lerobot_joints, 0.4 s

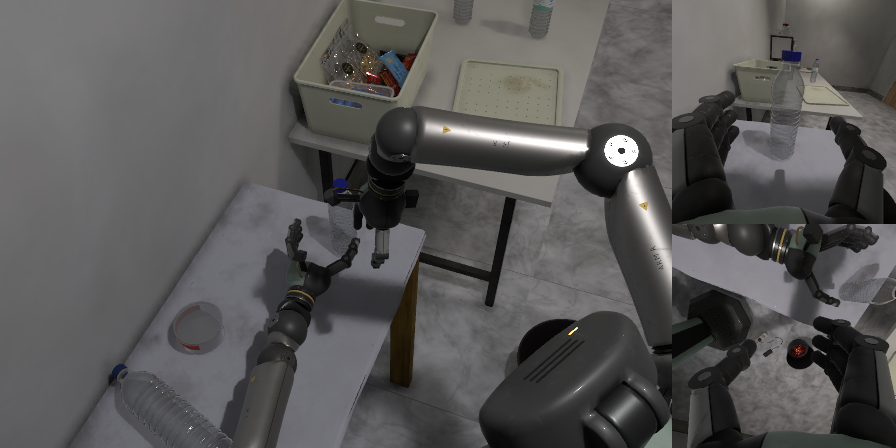R joints 119 11 -105 76 -79 28 173, 602 -15 333, 9 12 -99, 95 -29 5, 65, tips 0 -42 145, 23 41 146, 0 41 147, -23 40 147. L joints 40 24 -55 70 2 9 135, 780 19 155, 76 -64 0, -64 -76 0, 110, tips 0 65 145, 23 -63 147, 0 -63 147, -23 -63 147. Torso joints 710. Camera -94 285 1296, 61 -20 -77, -38 -92 -6
{"right_j1.pos": 118.8, "right_j2.pos": 10.7, "right_j3.pos": -104.6, "right_j4.pos": 76.0, "right_j5.pos": -79.4, "right_j6.pos": 27.7, "right_j7.pos": 173.4, "right_grip.pos": 52, "right_thumb_x.pos": 0.0, "right_thumb_y.pos": -41.9, "right_thumb_z.pos": 144.8, "right_index_x.pos": 23.0, "right_index_y.pos": 40.8, "right_index_z.pos": 146.3, "right_middle_x.pos": 0.0, "right_middle_y.pos": 40.8, "right_middle_z.pos": 146.7, "right_ring_x.pos": -23.0, "right_ring_y.pos": 40.3, "right_ring_z.pos": 146.5, "left_j1.pos": 40.1, "left_j2.pos": 23.7, "left_j3.pos": -54.8, "left_j4.pos": 70.4, "left_j5.pos": 1.6, "left_j6.pos": 8.7, "left_j7.pos": 135.0, "left_grip.pos": 87, "left_thumb_x.pos": 0.0, "left_thumb_y.pos": 64.6, "left_thumb_z.pos": 144.9, "left_index_x.pos": 23.0, "left_index_y.pos": -62.5, "left_index_z.pos": 146.5, "left_middle_x.pos": 0.0, "left_middle_y.pos": -62.8, "left_middle_z.pos": 146.6, "left_ring_x.pos": -23.0, "left_ring_y.pos": -63.1, "left_ring_z.pos": 146.7, "t1.pos": 709.8}

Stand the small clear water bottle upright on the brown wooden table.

{"done": true}
